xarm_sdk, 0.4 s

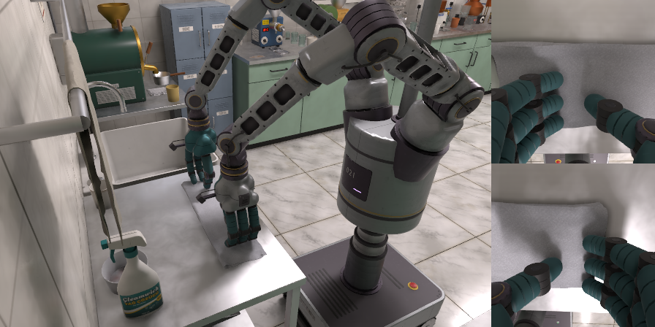R 681 -307 891, 0 5 -100, 0 -100 -5, 32, tips 0 -31 232, 37 26 234, 0 29 235, -37 26 235. L 692 35 890, 0 -1 -100, 0 -100 1, 30, tips 0 32 232, 37 -26 235, 0 -27 234, -37 -27 234. Camera 1034 856 1695, -36 -78 -52, -91 42 0
right.set_servo_cartesian([681.2, -306.8, 891.1, -177.3, 0.2, 0.0])
right.set_gripper_position(133)
right.move_thumb(0.0, -30.8, 232.3)
right.move_index(36.8, 25.8, 234.3)
right.move_middle(0.0, 29.1, 235.0)
right.move_ring(-36.8, 26.4, 234.8)
left.set_servo_cartesian([692.1, 35.4, 889.7, 179.5, -0.2, -0.1])
left.set_gripper_position(127)
left.move_thumb(0.0, 31.5, 232.2)
left.move_index(36.8, -26.3, 234.7)
left.move_middle(0.0, -27.0, 234.5)
left.move_ring(-36.8, -27.1, 234.2)

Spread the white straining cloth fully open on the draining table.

right.set_servo_cartesian([680.0, -309.7, 896.2, -177.6, 0.2, -0.1])
right.set_gripper_position(151)
right.move_thumb(0.0, -30.7, 232.4)
right.move_index(36.9, 33.6, 236.2)
right.move_middle(0.0, 32.8, 236.1)
right.move_ring(-36.9, 32.6, 236.8)
left.set_servo_cartesian([691.2, 38.3, 883.7, 180.2, 0.1, -0.1])
left.set_gripper_position(135)
left.move_thumb(0.0, 31.0, 232.1)
left.move_index(36.9, -30.3, 234.7)
left.move_middle(0.0, -30.0, 235.5)
left.move_ring(-36.9, -30.1, 235.2)
